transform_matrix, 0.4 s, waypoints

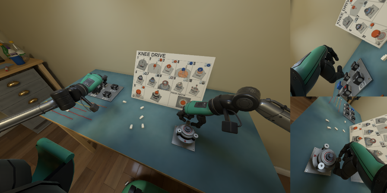R 421 -40 64, -1 0 -100, 25 97 -1, 9, tips 17 30 107, 18 64 108, 6 43 74, -10 40 66, -21 39 60. L 457 435 141, 63 34 -70, -78 24 -58, 9, tips 18 -30 107, 18 -64 108, 6 -44 74, -10 -40 66, -21 -39 59. Base. Head 22 36. Camera 134 33 454, 67 30 -67, 37 -93 -5
right matrix: -0.969 0.248 -0.009 0.421 0.248 0.969 -0.005 -0.040 0.007 -0.007 -1.000 0.064; gripper: 0.009; thumb: 0.017 0.030 0.107; index: 0.018 0.064 0.108; middle: 0.006 0.043 0.074; ring: -0.010 0.040 0.066; little: -0.021 0.039 0.060
left matrix: 0.023 -0.780 0.625 0.457 -0.909 0.244 0.337 0.435 -0.416 -0.576 -0.704 0.141; gripper: 0.009; thumb: 0.018 -0.030 0.107; index: 0.018 -0.064 0.108; middle: 0.006 -0.044 0.074; ring: -0.010 -0.040 0.066; little: -0.021 -0.039 0.059
base: 0.000 0.000 0.000
head: 0.384 0.627

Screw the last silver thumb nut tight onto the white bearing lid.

right matrix: -0.940 -0.342 -0.008 0.421 -0.342 0.940 -0.002 -0.037 0.008 0.001 -1.000 0.066; middle: 0.006 0.044 0.074
left matrix: 0.022 -0.780 0.625 0.457 -0.909 0.244 0.337 0.435 -0.416 -0.576 -0.704 0.141; ring: -0.010 -0.041 0.065
